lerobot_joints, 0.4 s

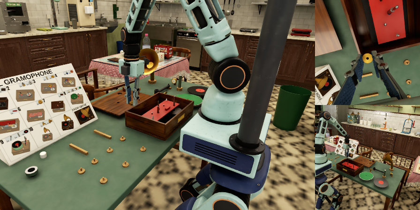R joints -30 26 -41 121 26 42 62, 434 -33 142, 1 1 -100, -100 0 -1, 23. Torso joints 355. Base. Camera -115 661 530, 46 -78 -42, -85 -52 3
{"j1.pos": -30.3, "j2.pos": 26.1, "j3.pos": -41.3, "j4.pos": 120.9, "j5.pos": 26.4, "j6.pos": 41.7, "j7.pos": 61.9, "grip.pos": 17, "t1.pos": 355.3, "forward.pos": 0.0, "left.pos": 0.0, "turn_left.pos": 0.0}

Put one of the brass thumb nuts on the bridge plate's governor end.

{"j1.pos": -32.7, "j2.pos": 16.7, "j3.pos": -45.6, "j4.pos": 134.4, "j5.pos": 20.9, "j6.pos": 35.8, "j7.pos": 61.2, "grip.pos": 13, "t1.pos": 355.4, "forward.pos": 0.0, "left.pos": 0.0, "turn_left.pos": 0.0}
